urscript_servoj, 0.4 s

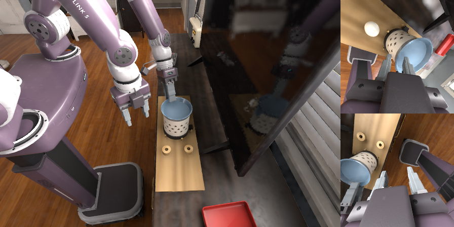R joints -14 11 18 126 0 24 77, 336 -122 1147, 0 0 -100, -89 -46 0, 51. L joints -11 34 25 97 61 25 -30, 465 28 1075, 11 -40 -91, 25 -87 41, 31. Torso joints 905. Base. Camera 396 -478 1540, 9 66 -74, 99 -14 -1
servoj([-0.2422, 0.1976, 0.3217, 2.2038, -0.0082, 0.4190, 1.3450]) # right
rq_move(117) # right
servoj([-0.1875, 0.5915, 0.4362, 1.6923, 1.0655, 0.4354, -0.5150]) # left
rq_move(172) # left
set_torso([0.905])
set_base([0.000, 0.000, 0.0000])

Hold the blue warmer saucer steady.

servoj([-0.2419, 0.1976, 0.3218, 2.2040, -0.0073, 0.4191, 1.3439]) # right
servoj([-0.1970, 0.6031, 0.4620, 1.6687, 1.1090, 0.4211, -0.5534]) # left
rq_move(185) # left
